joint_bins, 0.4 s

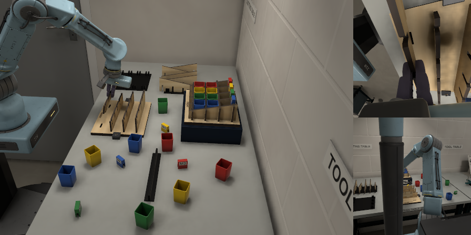R joints 23 34 45 114 -41 64 -72, 470 78 83, -18 0 -98, 98 -1 -18, 5. Torso joints 488. Base. Camera 783 -1057 731, -3 83 -55, 100 5 2

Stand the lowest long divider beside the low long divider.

144 133 120 137 125 120 114 0 128 128 128 128
